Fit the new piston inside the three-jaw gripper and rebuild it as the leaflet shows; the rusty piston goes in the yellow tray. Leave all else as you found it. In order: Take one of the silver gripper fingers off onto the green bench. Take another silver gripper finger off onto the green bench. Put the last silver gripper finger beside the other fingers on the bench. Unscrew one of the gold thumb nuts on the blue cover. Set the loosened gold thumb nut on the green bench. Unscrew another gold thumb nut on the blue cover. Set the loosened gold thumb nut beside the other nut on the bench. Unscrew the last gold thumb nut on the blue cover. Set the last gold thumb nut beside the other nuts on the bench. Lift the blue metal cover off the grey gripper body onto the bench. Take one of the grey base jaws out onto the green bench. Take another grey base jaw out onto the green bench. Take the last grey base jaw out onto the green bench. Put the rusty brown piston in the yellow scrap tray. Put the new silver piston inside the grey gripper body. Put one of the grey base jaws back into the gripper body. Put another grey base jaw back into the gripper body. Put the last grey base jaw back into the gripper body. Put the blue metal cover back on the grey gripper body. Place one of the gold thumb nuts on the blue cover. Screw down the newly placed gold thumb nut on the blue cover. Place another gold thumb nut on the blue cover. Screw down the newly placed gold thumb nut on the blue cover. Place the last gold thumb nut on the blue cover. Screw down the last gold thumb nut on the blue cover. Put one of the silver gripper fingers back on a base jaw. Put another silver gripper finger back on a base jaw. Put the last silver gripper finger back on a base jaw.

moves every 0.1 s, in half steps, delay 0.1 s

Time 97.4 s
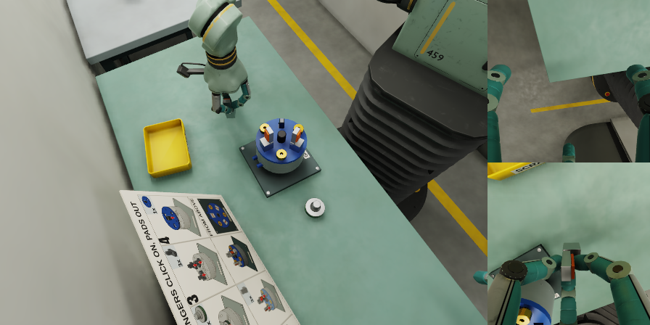C565 R483646358501600500555499583008t500485645i512506644m493503642e490590427 L598619242500600500427500568142t500582647i571459647m429459647e668570252

R485578511
R496556505
R501534503t501522487m515491489
Rt501516492i485484488m508495495
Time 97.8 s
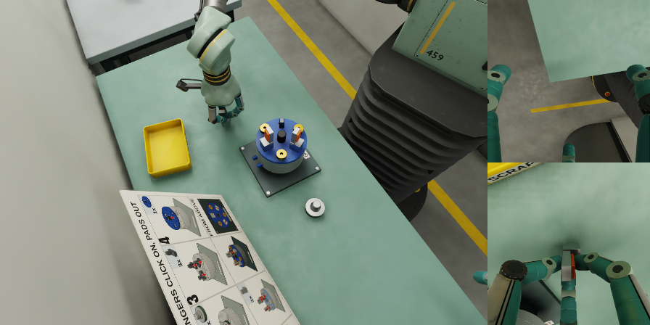C565 R480659360500600500555499583007t500486644i512506644m494503642e490597429 L598619242500600500427500568142t500582647i571459647m429459647e667570252

Ri486484488m507495495
hold
Rt501516491
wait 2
Rt501517490i485484488m508495495
hold
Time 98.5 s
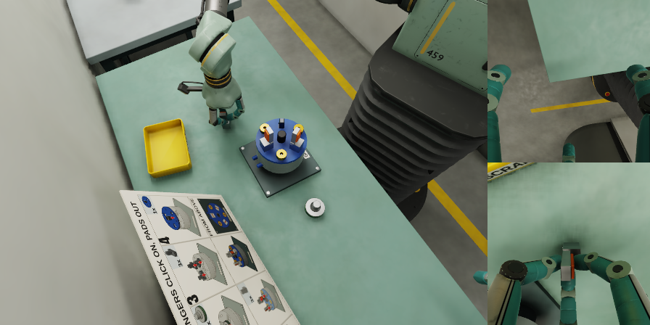C565 R480661360500600500555500583008t500485645i512506645m493503642e490598430 L598619242500600500427500568142t500582647i571459647m429459647e667570252

R502498501t501518489i484483486m509495494
Rt501518489m509494494
Rt501519489i483483486
Rt501519489i482482485m510493493
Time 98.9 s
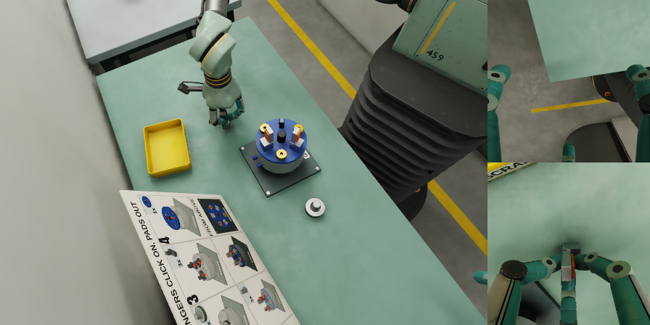C565 R480661360500600500555500583008t500485645i512506645m493503642e490598430 L598619242500600500427500568142t500582647i571459647m429459647e667570252

Rt501520488i482482484
Rt501520488i481482484m511493493
Rt501520488
Rt501514493i486489491m507495496
Rt500503498i497497498m502499499
R502496501t500499500i501500500m499500500
Rt500498500i502501500m498501500
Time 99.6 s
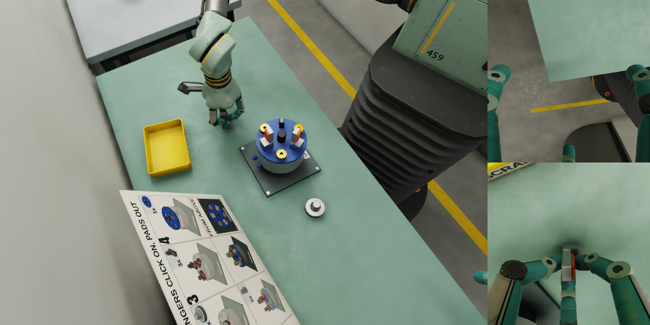C565 R480661360500600500555500583009t500484645i512507645m493504643e490598430 L598619242500600500427500568142t500582647i571459647m429459647e667570252

Rt500497500i503501500m497502500
Rt500495500i505502500m493504501
Rt500491501i508504501m490506503
Rt500494501i507504501m490506503
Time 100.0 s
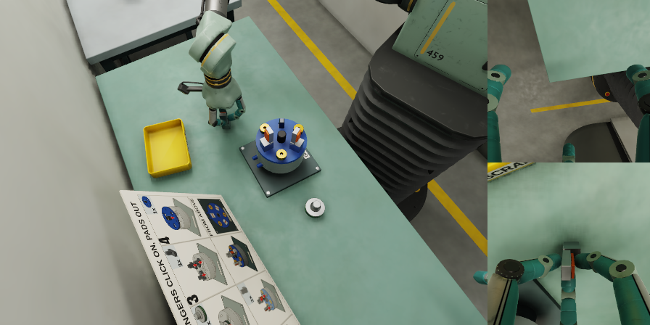C565 R480661360500600500555500583016t500481645i515508645m490505643e490598430 L598619242500600500427500568142t500582647i571459647m429459647e667570252

Rm492505503
Rt500499501i502502501
Rm497502501
hold
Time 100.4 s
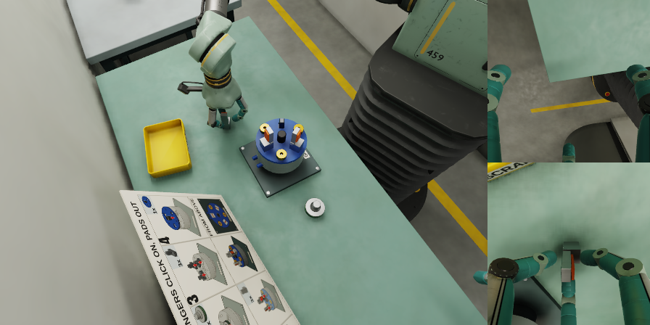C565 R480661360500600500555500583034t500475646i522512646m479512646e490598430 L598619242500600500427500568142t500582647i571459647m429459647e667570252

R502492501
R502480501m499501500
R502460501
R503432499
R507408494
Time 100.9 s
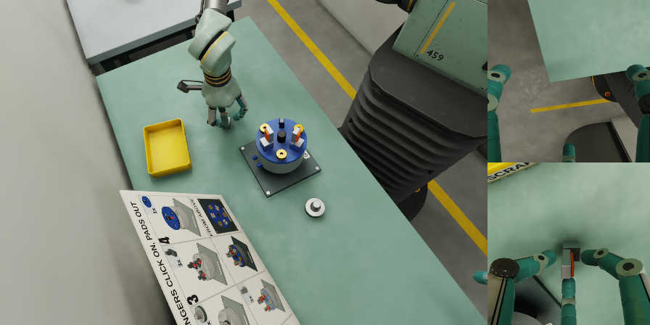C565 R480659360500600500555500583036t500474647i522513647m478513647e490597430 L598619242500600500427500568142t500582647i571459647m429459647e667570252

R520388482
R535380464
R553382445
R567390431
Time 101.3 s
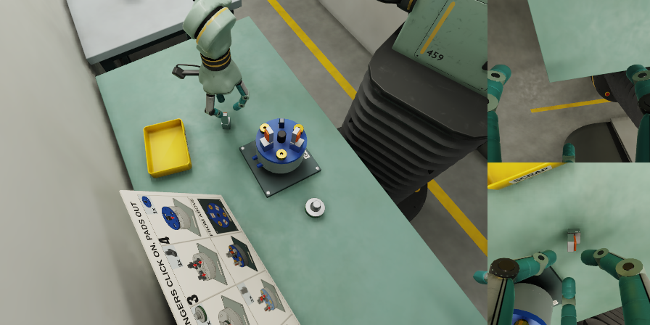C565 R482643357500600500555500583036t500474647i522513647m478513647e490590427 L598619242500600500427500568142t500582647i571459647m429459647e667570252

R577402420
R584414414
R590428408
R588450407
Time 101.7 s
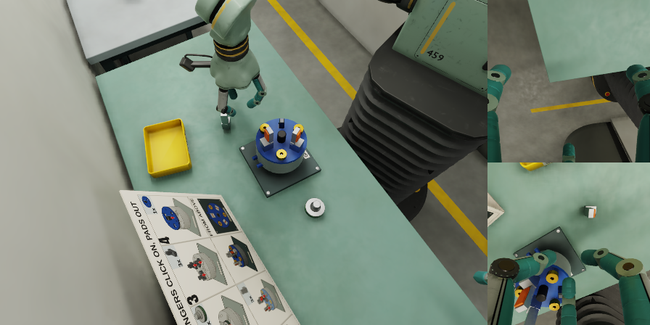C565 R493628346500600500555500583036t500474647i522513647m478513647e491581415 L598619242500600500427500568142t500582647i571459647m429459647e667570252

R577490420
R559528441
R534548466
R516552487
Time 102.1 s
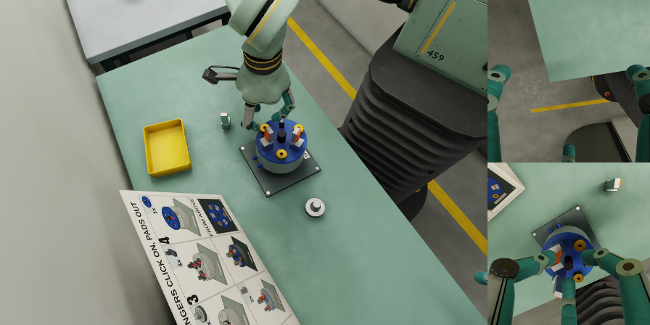C565 R505624332500600501555500583036t500474647i522513647m478513647e492578400 L599619241500600500427500568142t500582647i571459647m429459647e667570252

R505546498
R504538501
R501524503
hold
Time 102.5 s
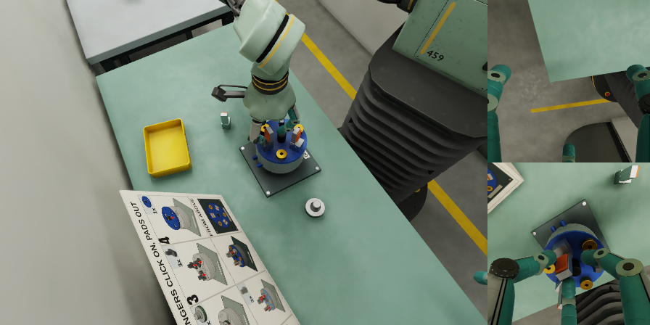C565 R507632330500600501555500583036t500474647i522513647m478513647e491583398 L598619242500600500427500568142t500582647i571459647m429459647e668570252

hold
R501500503t500506500i494497500m505497500
Rt500513500i489494500m510494500
Rt500513500i489494500m510494500
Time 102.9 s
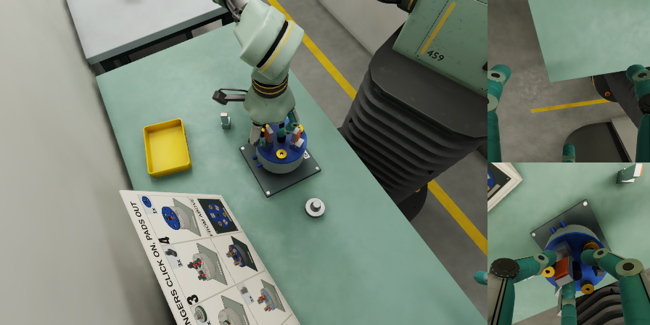C565 R507633330500600500555500583031t500477647i520511647m479512647e491584398 L599619241500600500427500568142t500582647i571459647m429459647e668570252

Rt500502499i497498499m503498499
Rt500506496i491495494m508495495
Rt500514491i483490488m517490488
Rt500513493i486492491m515491491
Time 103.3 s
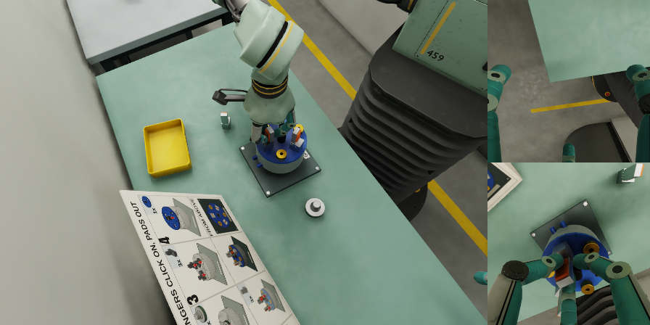C565 R507633330500600500555500583015t500484646i512507646m486508646e491584398 L599619241500600500427500568142t500582647i571459647m429459647e668570252

Rt500509495i493496496m510493494
Rt500511494i491495494m512491492
Rt500514493i488493492m515489490
Rt500515492i487492491m516488489
Rm517488488
Rt500516491i486492490m517487488
Rm517487487
Ri485491489m518486487
Rt500517490m518486486
R501494503i484491488m519486486
Rt500518490
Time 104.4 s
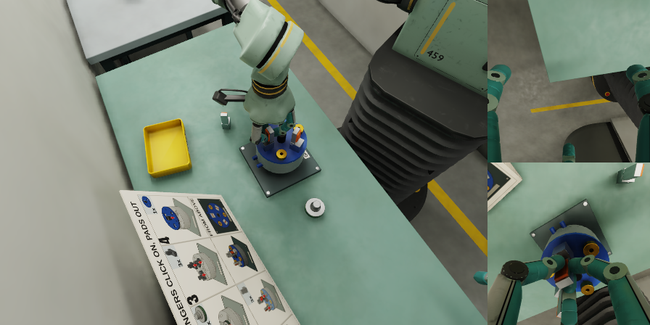C565 R507634330500600500555500583008t500486645i507504642m489507644e491584398 L598619241500600500427500568142t500582647i571459647m429459647e668570252

Rt500518489i483491487m520485485
Rt500519489i483490487
Rm520484484
Rt500519488i482490486m521484483
Rt500520488i481489486m522483483
R501486503i481489485m522483482
R501474503m522482482
R501462503t500521487
R503458503
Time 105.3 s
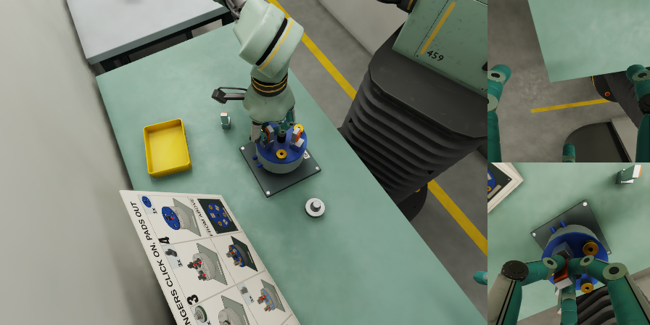C565 R507632330500600500555500583007t500486645i506504642m488507644e491583398 L598619242500600500427500568142t500582647i571459647m429459647e668570252

R502450511
R503444525
R507456556
R508480593
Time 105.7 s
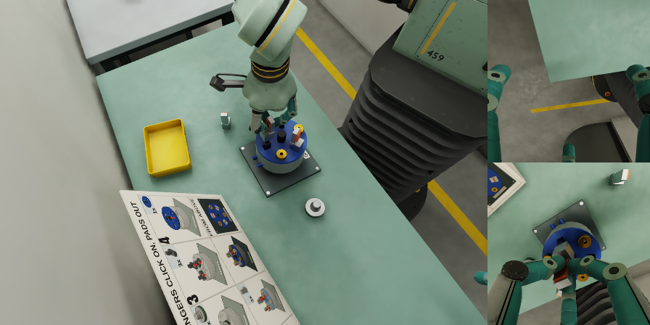C565 R507624332500600500555500583007t500486645i506504642m488507644e492579399 L599619241500600500427500568142t500582647i571459647m429459647e668570252

R510510621
R511534635
R511554635
R512566628
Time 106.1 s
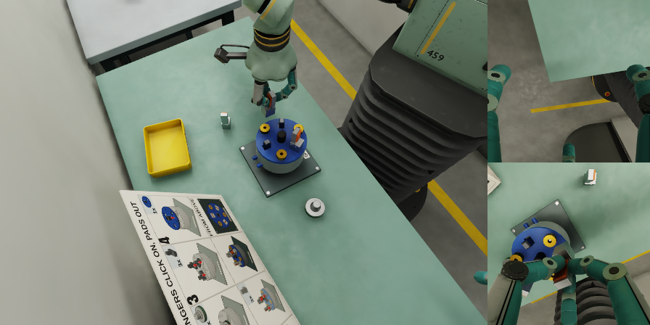C565 R508626350500600500555500583007t500486645i506503642m488507644e491580414 L599619242500600500427500568142t500582647i571459647m429459647e668570252

R510578621
R511588613m522481481
R511600600
R511608585
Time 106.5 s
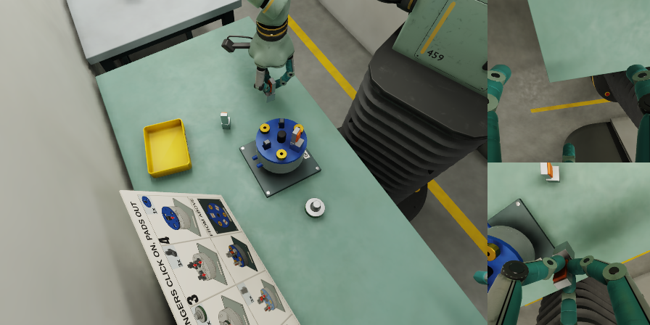C565 R509638368500600500555500583007t500486645i506503642m488507644e492589434 L598619242500600500427500568142t500582647i571459647m429459647e667570252

R508604563t499521487i483490486
R506594541
R504574523
R503554510
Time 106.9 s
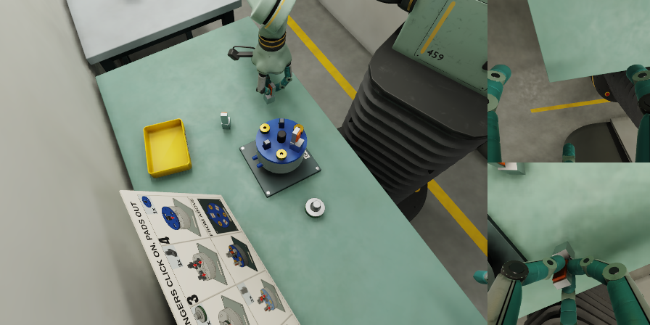C565 R510656379500600500555500583007t500486645i505503641m488507644e495599447 L598619242500600500427500568142t500582647i571459647m429459647e667570252

R503532503t499521487i484490487
R502516501
hold
hold
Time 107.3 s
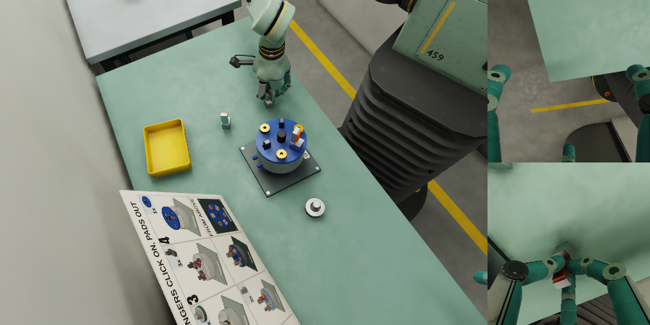C565 R510661379500600500555500583007t500486645i505503641m488507644e495600447 L598619242500600500427500568142t500582647i571459647m429459647e667570252

hold
hold
Rt499522486i485490488m522481481
hold
R500500500
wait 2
Rt499515492i490493493m516487489
Rt500504499i497498499m504496498
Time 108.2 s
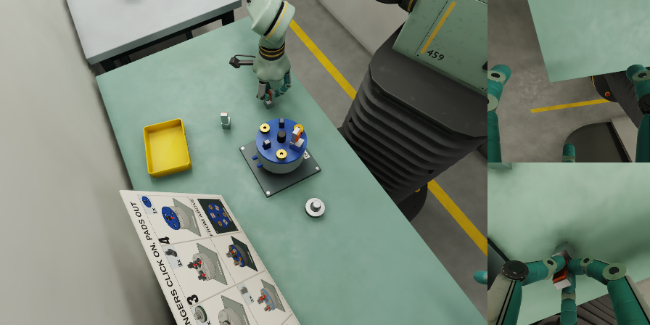C565 R510661379500600500555500583007t500487645i505503641m488507644e495601447 L599619242500600500427500568142t500582647i571459647m429459647e667570252

R503498499t500499500i501500500m499500500
Rt500498500i502501500m498501500
Rt500497500i503501500m497501500
Rt500495500i507504501m496502500
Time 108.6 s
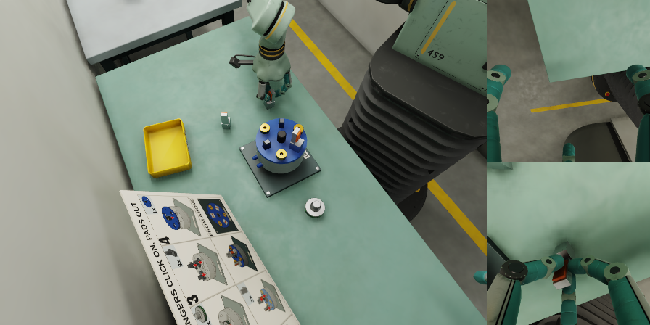C565 R510661379500600500555500583011t500484645i507504642m486508645e495600447 L598619242500600500427500568142t500582647i571459647m429459647e667570252

Rt500491501i511506503m492504501
Ri511506504
Ri509505503m495503501
hold
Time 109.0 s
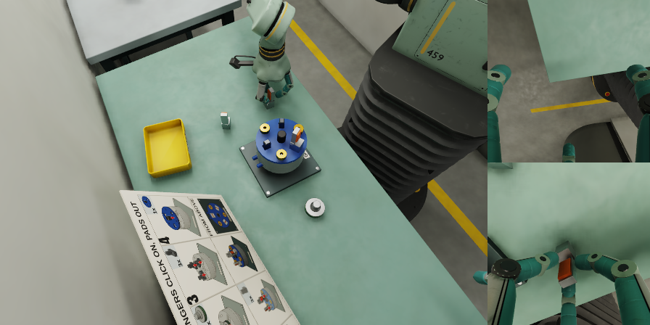C565 R510661379500600500555500583030t500475646i518510645m479512646e495601447 L598619242500600500427500568142t500582647i571459647m429459647e667570252

Ri503502501m499501501
hold
R499494502t500499500
R501480503i501501500
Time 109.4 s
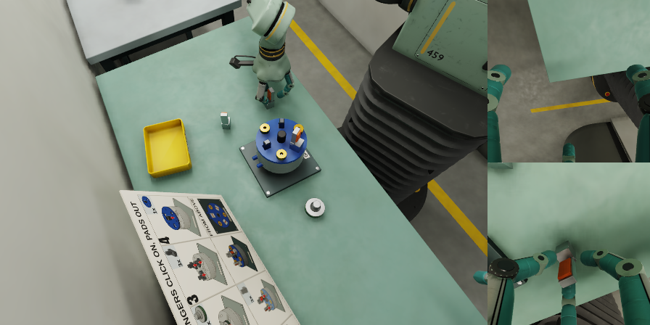C565 R510661379500600500555500583035t500475646i521512646m477513647e495601447 L598619242500600500427500568142t500582647i571459647m429459647e667570252

R502460501
R503434499
R505410493
R509392471
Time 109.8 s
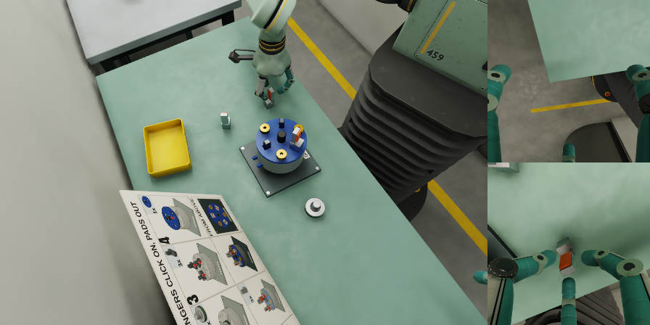C565 R510655379500600500555500583036t500474646i522513646m477513647e495599447 L598619242500600500427500568142t500582647i571459647m429459647e667570252

R514386445
R520392418
R523402400e476436378
R526412386
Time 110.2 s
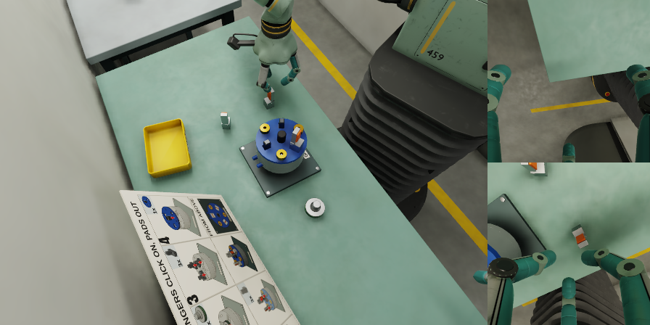C565 R512638370500600500555500583036t500474646i522513646m477513647e493592439 L598619242500600500427500568142t500582647i571459647m429459647e667570252

R529422378
R530432375
R531442371
R531452366
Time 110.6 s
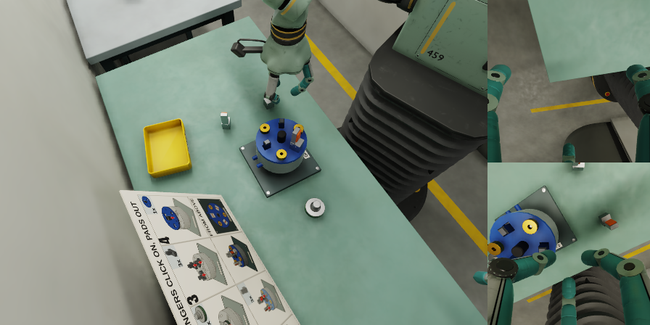C565 R516625348500600501555499583036t500474646i522513646m477513647e491580412 L598619242500600500427500568142t500582647i571459647m429459647e667570252

R530470370
R526504392497498501500
R519536420
R511552455
